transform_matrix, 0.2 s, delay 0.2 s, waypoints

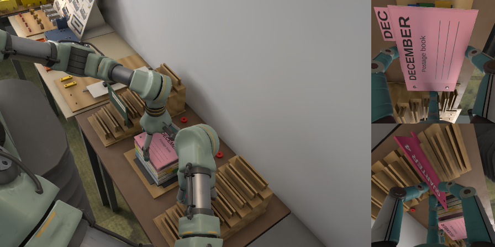R 437 -239 134, 9 0 -100, -48 87 -5, 20, tips 0 -17 147, 16 9 147, -16 9 147. L 462 3 98, 0 0 -100, -85 -52 0, 117, tips 0 66 147, 58 -36 147, -57 -33 146. Base. Camera 136 -542 870, 43 53 -73, 81 -58 5
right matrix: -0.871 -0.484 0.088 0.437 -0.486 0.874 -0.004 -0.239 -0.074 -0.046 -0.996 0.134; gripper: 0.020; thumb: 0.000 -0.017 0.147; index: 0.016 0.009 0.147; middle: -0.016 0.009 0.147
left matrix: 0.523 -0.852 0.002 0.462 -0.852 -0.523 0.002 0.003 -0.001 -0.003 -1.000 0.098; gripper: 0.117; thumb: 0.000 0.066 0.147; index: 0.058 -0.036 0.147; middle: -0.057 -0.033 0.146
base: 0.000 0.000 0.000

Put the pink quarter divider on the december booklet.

right matrix: -0.872 -0.482 0.081 0.437 -0.484 0.875 0.000 -0.239 -0.071 -0.039 -0.997 0.134; gripper: 0.005; thumb: 0.000 -0.009 0.147; index: 0.009 0.006 0.147; middle: -0.008 0.005 0.147
left matrix: 0.524 -0.852 0.002 0.462 -0.852 -0.524 0.001 0.004 0.000 -0.003 -1.000 0.094; gripper: 0.102; thumb: 0.000 0.058 0.147; index: 0.054 -0.031 0.148; middle: -0.054 -0.031 0.146
